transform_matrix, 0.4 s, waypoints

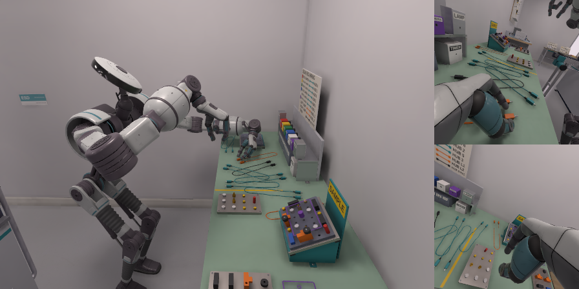R 653 -82 362, 0 0 -100, 100 0 0, 13, tips 22 35 153, 23 81 155, 8 54 93. L 664 420 28, -57 -42 -70, -63 78 5, 13, tips 21 -35 153, 23 -82 154, 9 -54 93. Base. Camera 939 -1102 786, -25 88 -40, 96 26 -4
right matrix: 0.000 1.000 0.001 0.653 1.000 0.000 0.001 -0.082 0.001 0.001 -1.000 0.362; gripper: 0.013; thumb: 0.022 0.035 0.153; index: 0.023 0.081 0.155; middle: 0.008 0.054 0.093
left matrix: -0.525 -0.628 -0.575 0.664 -0.467 0.777 -0.422 0.420 0.712 0.046 -0.701 0.028; gripper: 0.013; thumb: 0.021 -0.035 0.153; index: 0.023 -0.082 0.154; middle: 0.009 -0.054 0.093
base: 0.000 0.000 0.000

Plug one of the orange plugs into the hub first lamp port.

right matrix: 0.001 1.000 0.000 0.653 1.000 -0.001 0.001 -0.082 0.001 0.000 -1.000 0.362; thumb: 0.022 0.034 0.153
left matrix: -0.523 -0.629 -0.575 0.664 -0.465 0.777 -0.426 0.420 0.714 0.045 -0.698 0.017; thumb: 0.022 -0.035 0.153
